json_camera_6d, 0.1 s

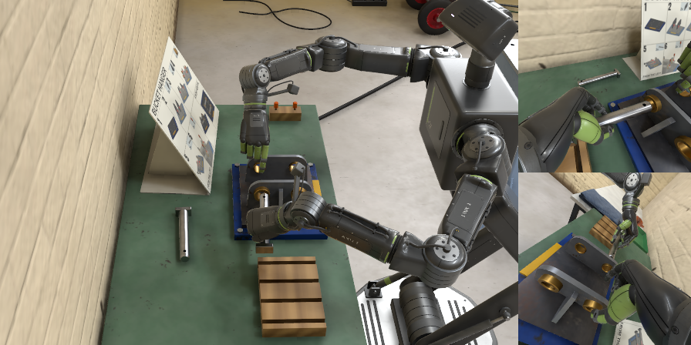R 4 -32 1854, -2 80 60, 5 60 -80, 41, tips 15 8 124, 15 85 126, 6 43 74, -10 40 66, -21 40 59. L 13 128 1693, 5 29 95, 100 -4 -4, 9, tips 16 -30 124, 15 -63 125, 7 -45 63, -10 -43 56, -22 -41 51. Base. Camera 2072, 3 -79 -61
{"right": {"position": [0.004, -0.032, 1.854], "rotation": [0.998, -0.012, 0.054, 0.050, 0.604, -0.796], "gripper": 0.041, "thumb": [0.015, 0.008, 0.124], "index": [0.015, 0.085, 0.126], "middle": [0.006, 0.043, 0.074], "ring": [-0.010, 0.040, 0.066], "little": [-0.021, 0.040, 0.059]}, "left": {"position": [0.013, 0.128, 1.693], "rotation": [-0.025, -0.955, 0.294, 0.998, -0.040, -0.042], "gripper": 0.009, "thumb": [0.016, -0.030, 0.124], "index": [0.015, -0.063, 0.125], "middle": [0.007, -0.045, 0.063], "ring": [-0.010, -0.043, 0.056], "little": [-0.022, -0.041, 0.051]}, "base": [0.000, 0.000, 0.000]}

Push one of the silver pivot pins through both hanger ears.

{"right": {"position": [0.004, -0.032, 1.854], "rotation": [0.998, -0.012, 0.054, 0.050, 0.604, -0.796], "gripper": 0.041, "thumb": [0.015, 0.008, 0.124], "index": [0.015, 0.085, 0.126], "middle": [0.006, 0.044, 0.074], "ring": [-0.010, 0.040, 0.066], "little": [-0.022, 0.040, 0.059]}, "left": {"position": [0.013, 0.124, 1.696], "rotation": [-0.027, -0.957, 0.288, 0.998, -0.042, -0.045], "gripper": 0.000, "thumb": [0.020, -0.055, 0.115], "index": [0.020, -0.038, 0.115], "middle": [0.007, -0.045, 0.063], "ring": [-0.010, -0.043, 0.056], "little": [-0.021, -0.041, 0.051]}, "base": [0.000, 0.000, 0.000]}
